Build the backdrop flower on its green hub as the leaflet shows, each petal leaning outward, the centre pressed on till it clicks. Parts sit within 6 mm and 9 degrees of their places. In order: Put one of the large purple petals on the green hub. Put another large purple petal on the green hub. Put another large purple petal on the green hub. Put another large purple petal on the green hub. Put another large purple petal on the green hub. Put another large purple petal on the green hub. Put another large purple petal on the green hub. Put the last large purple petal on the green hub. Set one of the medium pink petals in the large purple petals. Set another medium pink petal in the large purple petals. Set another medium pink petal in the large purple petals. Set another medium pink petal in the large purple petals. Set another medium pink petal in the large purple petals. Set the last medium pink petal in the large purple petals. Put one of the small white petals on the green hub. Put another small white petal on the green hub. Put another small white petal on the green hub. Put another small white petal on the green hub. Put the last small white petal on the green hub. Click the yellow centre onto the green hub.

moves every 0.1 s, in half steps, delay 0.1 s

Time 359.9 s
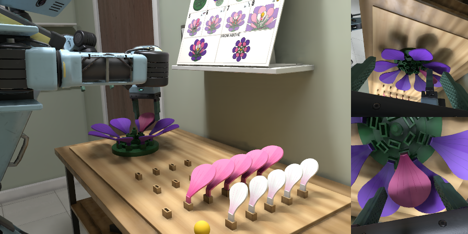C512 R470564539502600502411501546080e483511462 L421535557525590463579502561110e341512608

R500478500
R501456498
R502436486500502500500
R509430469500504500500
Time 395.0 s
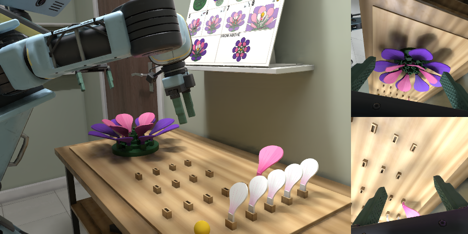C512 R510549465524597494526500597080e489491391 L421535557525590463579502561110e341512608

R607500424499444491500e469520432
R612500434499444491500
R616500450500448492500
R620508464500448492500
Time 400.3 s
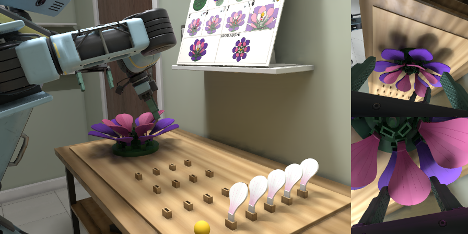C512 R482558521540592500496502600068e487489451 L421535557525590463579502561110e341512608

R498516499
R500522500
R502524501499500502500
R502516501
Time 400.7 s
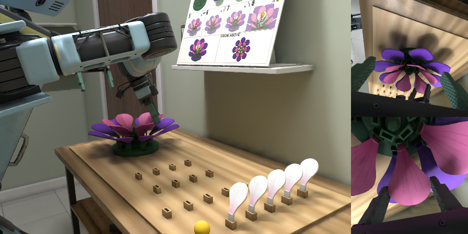C512 R482562521539592500496502600068e488491451 L421535557525590463579502561110e341512608

hold
hold
hold
R501500498500500500514
R501500498500500500512
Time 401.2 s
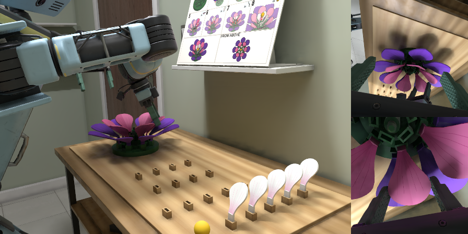C512 R482563521539592500496502600068e488492451 L421535557525590463579502561110e341512608

R500500500
hold
R499492502
R499478502
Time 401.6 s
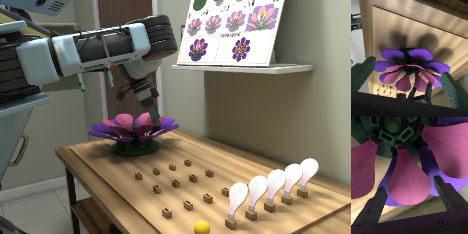C512 R483563521539592500496502600080e488492451 L421535557525590463579502561110e341512608

R500462500
R502450494e497468491
R510456482499498502500
R523474461499496502500
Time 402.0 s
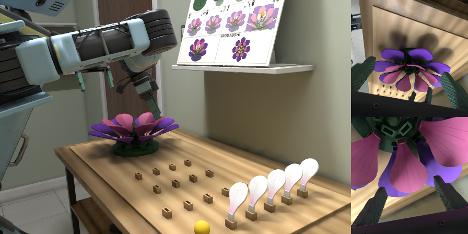C512 R483556521539592500496502600080e488488450 L421535557525590463579502561110e341512608

R538490437501492503500
R552498412501490504500e525496391
R560500395498488506500
R560500389498488506500
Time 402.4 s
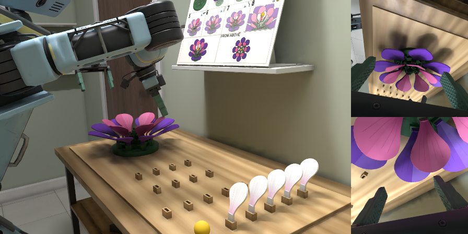C512 R491552507536593503490501599080e492486433 L421535557525590463579502561110e341512608

R562500387498488506500
R562500387498486506500e488516369
R562500387498486506500e477514371
R562500387499488504500e468520379
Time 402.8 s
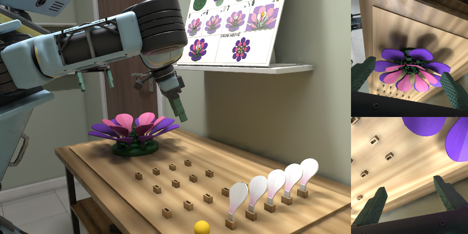C512 R504552483532595505480501598080e492489403 L421535557525590463579502561110e341512608

R563502390499488504500e462522392
R567502391498486506500e459522408
R572500390498486506500
R573500393496488505500
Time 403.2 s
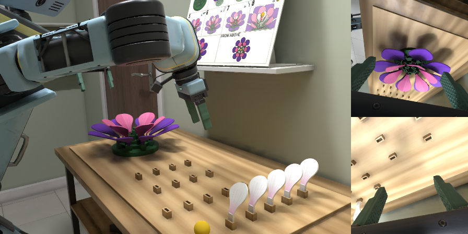C512 R519552458527596508470500595080e485494379 L421535557525590463579502561110e341512608

R579500399497488503500
R588500404497486503500
R596500414496486505500e497500497
R605500426496486505500e514490521
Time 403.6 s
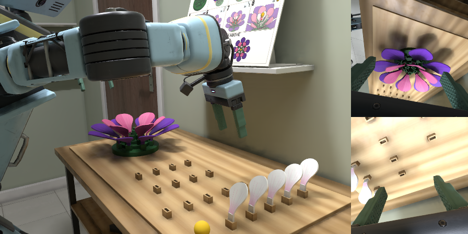C512 R536552435522597509460501592080e478499368 L421535557525590463579502561110e341512608

R604500446497488503500
R599502466497490503500
R593500478497490501500
R579514489497492501500
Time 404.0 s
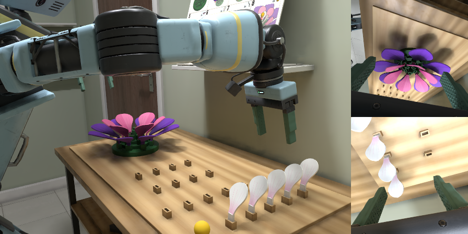C512 R559553422517598509452500588080e484497376 L421535557525590463579502561110e341512608

R568532496497492501500
R554546500498494499500
R532562504
R515568505498498499500
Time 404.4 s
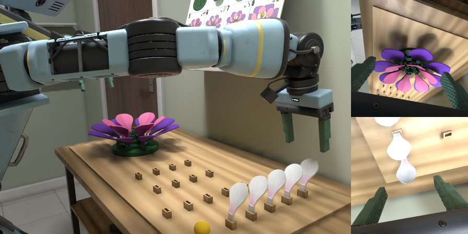C512 R574559420515598509447500585080e491501393 L421535557525590463579502561110e341512608

R508556502
R503538503
R499518502
hold
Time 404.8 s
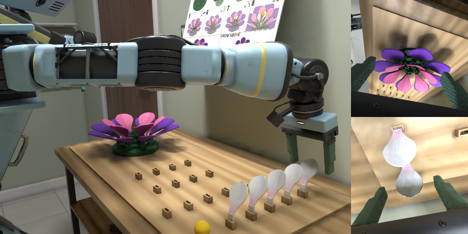C512 R576571420515598509446501584080e493507398 L421535557525590463579502561110e341512608

hold
hold
R499500502500500500460
R499500502500500500460
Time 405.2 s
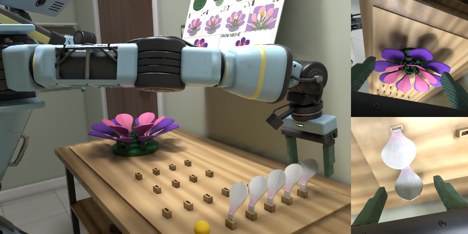C512 R576571420515598509446501584079e493507398 L421535557525590463579502561110e341512608

R500500500500500500460
R500500500500500500460
R500500500500500500460
R500500500500500500490
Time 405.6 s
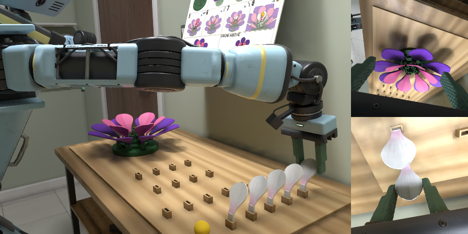C512 R576571421515598509446501584043e493507398 L421535557525590463579502561110e341512608

R500496500500500500490
R500486500500500500490
R500476500
R498470499e499478496
R492472504
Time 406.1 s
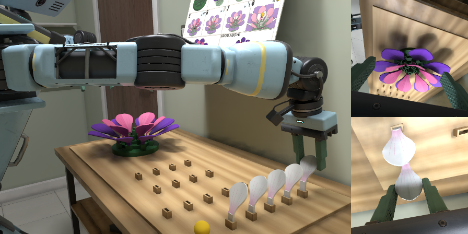C512 R576568421515598509446501584043e493506397 L421535557525590463579502561110e341512608

R483480514
R471490520
R451492525
R430488524
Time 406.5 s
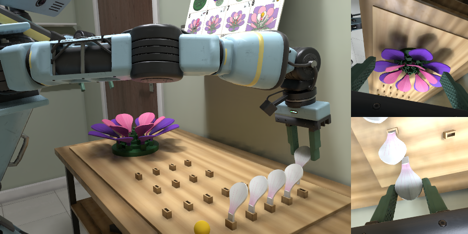C512 R572564423516598509446501584043e491502392 L421535557525590463579502561110e341512608

R412484521
R402482520
R395476528
R393472542e470490455 Le500498500
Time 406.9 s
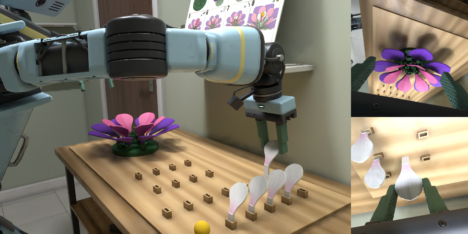C512 R554561428516598509446502584043e484500377 L421535557525590463579502561110e341512608

R398472560e484488478
R406472575502500501500e498488499
R415474587e512486521
R420476597e523476541
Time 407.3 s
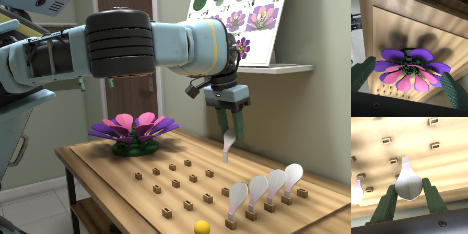C512 R532555440517598509447501585043e480498371 L421535557525590463579502561110e341512608

R423478600
R427476601
R429476602
R431478600503500499500e527466582
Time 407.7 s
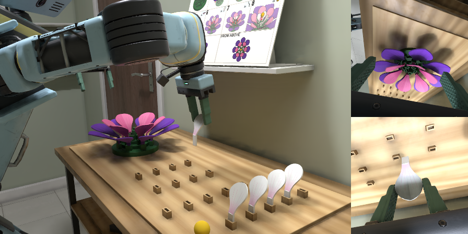C512 R514549462517598509447501585043e486492382 L421535557525590463579502561110e341512608

R433476603
R431472600
R429472600e513468600
R431472600e505466606
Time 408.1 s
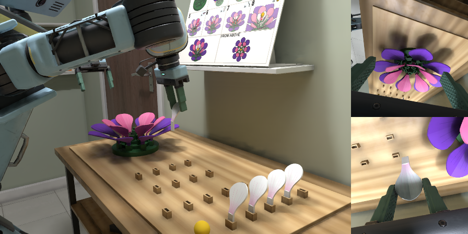C512 R499544484518598510447501585043e491485401 L421535557525590463579502561110e341512608

R431478602e498470608
R431488602501498498500e491476610
R434504597e485486609
R441518591502500501500
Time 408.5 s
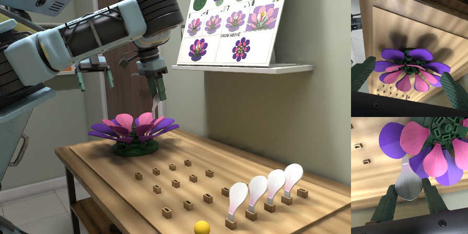C512 R483539507518598510446501584043e491479426 L421535557525590463579502561110e341512608

R454532576
R465542558
R476548537
R485552521
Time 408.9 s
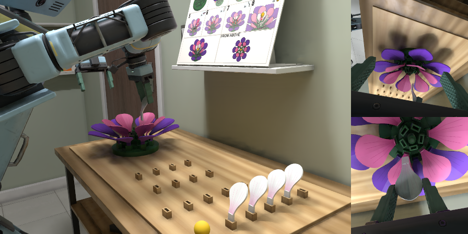C512 R472546524518598510447501585043e487481445 L421535557525590463579502561110e341512608

R493544510
R499528504e500510508
R500514500e500500500
hold
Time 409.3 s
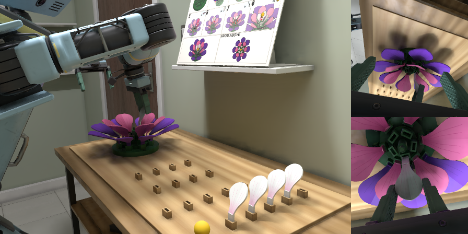C512 R470555527518598511446501584043e487486450 L421535557525590463579502561110e341512608

hold
hold
R502502501
R502506501501500498500
R500512500
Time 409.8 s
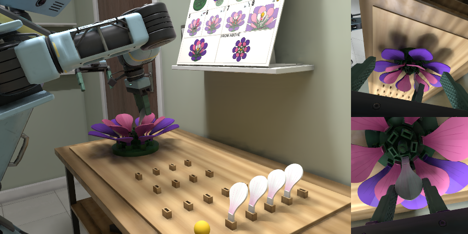C512 R470555527518598511446500584043e487486450 L421535557525590463579502561110e341512608

R498518499
R500522500499500502500
R502524501
R502516501
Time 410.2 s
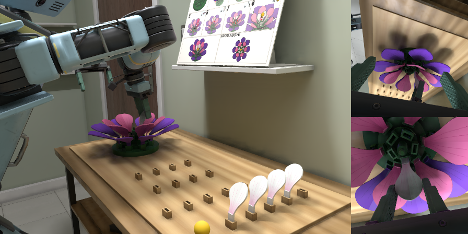C512 R470559527518598511446501584043e487488450 L421535557525590463579502561110e341512608

hold
hold
R500500500500500500515
R500500500500500500512
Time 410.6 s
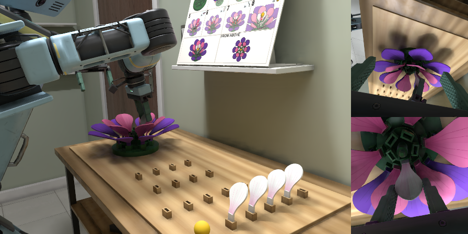C512 R471561527518598511446500584043e487489450 L421535557525590463579502561110e341512608

hold
hold
R500496500
R500480500
R500462500
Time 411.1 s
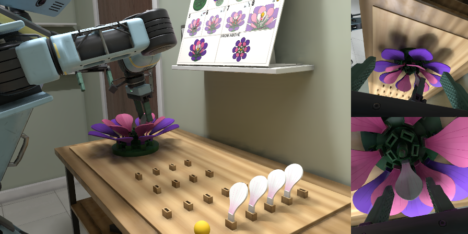C512 R471561527518598511446500584055e487489450 L421535557525590463579502561110e341512608

R503448497
R507442492e496466484
R519456472499500502500e504472466
R534480452
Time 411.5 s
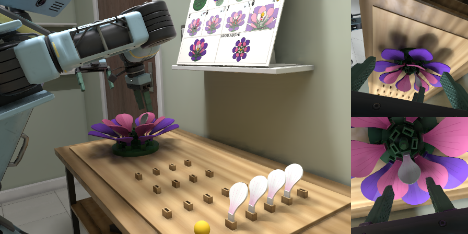C512 R471550526518598511446500584055e487483448 L421535557525590463579502561110e341512608

R552494426497500503500
R566498407497500503500
R571500398497500503500e517506392
R574502395497500503500e510510388
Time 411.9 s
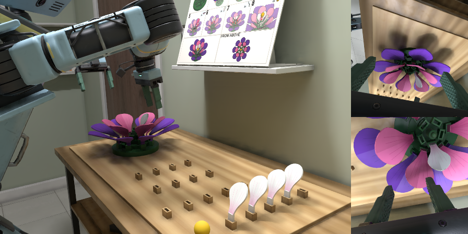C512 R482547511516598510446500584055e492483431 L421535557525590463579502561110e341512608

R575500393497500503500e501514387
R575502391496500505500e494516391
R575500393496500505500e487518400
R577498394497502503500e482518409
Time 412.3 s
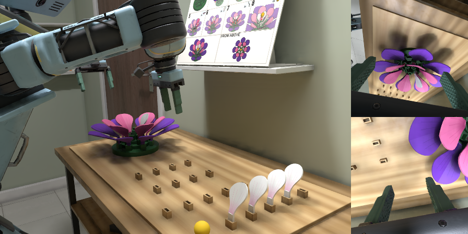C512 R499548487512599508446500584055e492486406 L421535557525590463579502561110e341512608

R576500396497502503500e479520418
R576500396497500503500e477520426
R577502394497500503500e476518436
R579500394497500503500
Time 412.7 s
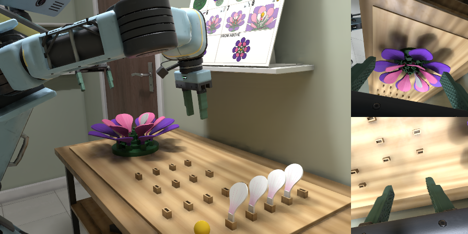C512 R516548464509599506446500584055e488491387 L421535557525590463579502561110e341512608

R580498397495500503500
R581500399495500503500
R583502400497500503500e494508486
R589500402497500503500e499502497
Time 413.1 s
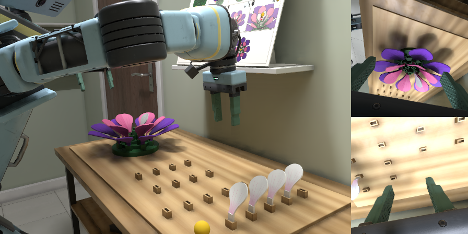C512 R533547441506600504446500584055e484495377 L421535557525590463579502561110e341512608

R591500409497500503500e508498515
R590504419497500503500e517498533
R585514434496500501500
R569530454
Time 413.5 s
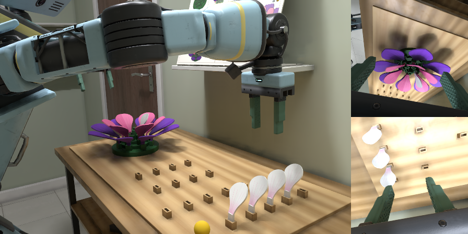C512 R553548420503600503446499584055e485495380 L421535557525590463579502561110e341512608

R546550474498500499500
R524568489
R511576497
R504572501
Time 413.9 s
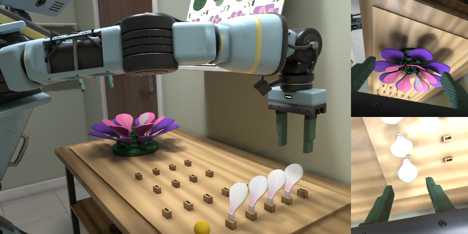C512 R564558413502600501446500584055e489499388 L421535557525590463579502561110e341512608

R501556503
R499538502
R499518502
hold
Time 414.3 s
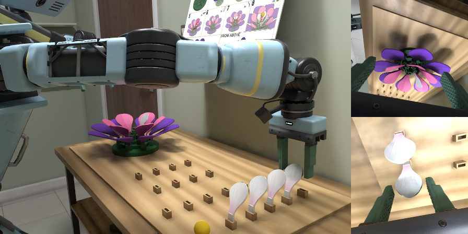C512 R564571413502600501446500584055e490505389 L421535557525590463579502561110e341512608

hold
R500500500500500500460
R500500500500500500460
R500500500500500500460
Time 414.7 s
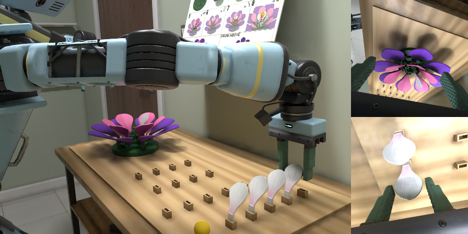C512 R564571413502600501446501584045e490505389 L421535557525590463579502561110e341512608

R500500500500500500490
R500498500500500500490
R500486500500500500490
R500468500e497480497
R500444500
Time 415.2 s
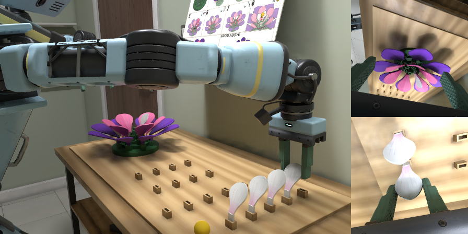C512 R564570413502600501446501584043e490505389 L421535557525590463579502561110e341512608

R498426499
R496416501
R491412503500498500500
R470418510500492500500
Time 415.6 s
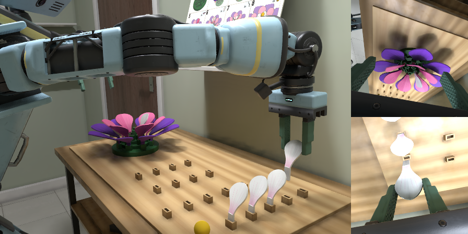C512 R564555413503600501446500584043e489498387 L421535557525590463579502561110e341512608

R446428519499486502500e473468458
R422450530499482502500
R407472544500478500500
R400488561502474501500
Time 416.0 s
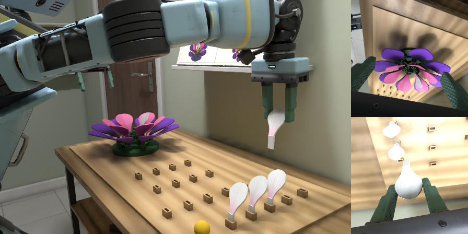C512 R553540417503600501438501579043e484492379 L421535557525590463579502561110e341512608

R397498577501472503500
R400502586501470503500e495496494
R404502594501470503500e503486509
R409502599501470503500
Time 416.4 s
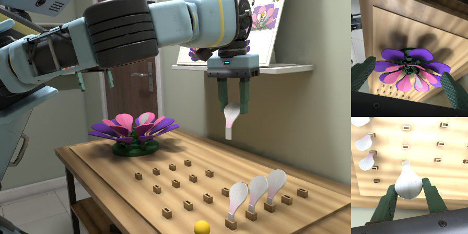C512 R531538433503600502423501564043e480493372 L421535557525590463579502561110e341512608

R414502603502470501500
R417502606502470501500
R418502609501470503500e528474565
R421502607501470503500e528472573
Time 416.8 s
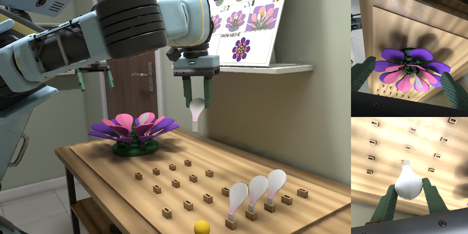C512 R512538455503600503411501546043e484490380 L421535557525590463579502561110e341512608

R423502608502470501500e526472585
R422502610502470501500
R425502609502472501500
R424500611502472501500e513482607
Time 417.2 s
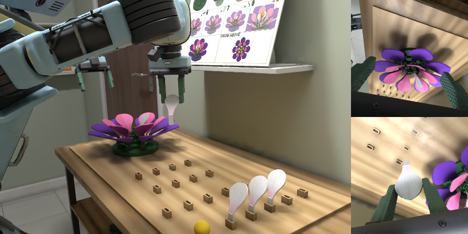C512 R494538478501600504403500524043e490484399 L421535557525590463579502561110e341512608

R427500609502472501500e505484612
R427500607502470501500e497486610
R427502607502470501500e490494612
R427500609502470501500e481496616
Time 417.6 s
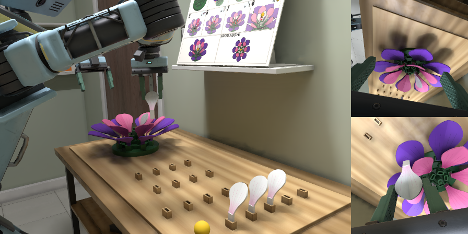C512 R478538502500600504400500502043e491480424 L421535557525590463579502561110e341512608

R428502603502472501500e472496611
R436514591502476501500
R450530573502482501500
R469552547502488501500
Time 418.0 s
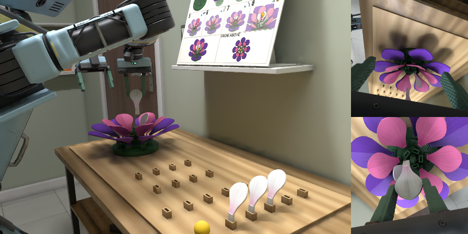C512 R462539525499600505402500481043e486480448 L421535557525590463579502561110e341512608

R485566522502492501500
R495562509
R499546502e502520507
R501528498e501508503
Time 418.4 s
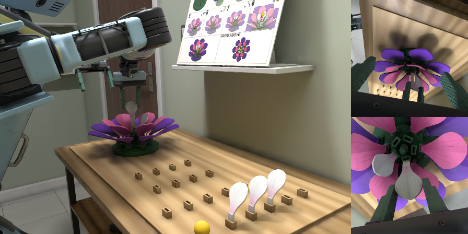C512 R457552532498600506403499474043e484488456 L421535557525590463579502561110e341512608

hold
hold
hold
R502502501
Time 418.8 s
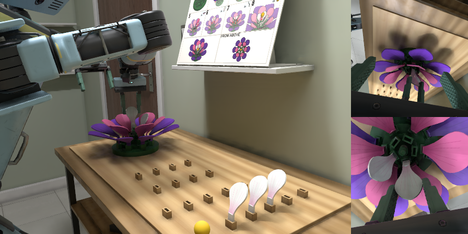C512 R457556532498600506403499475043e484489457 L421535557525590463579503561110e341511608

R502506501
R500514500
R500518500499500497500
R500522500
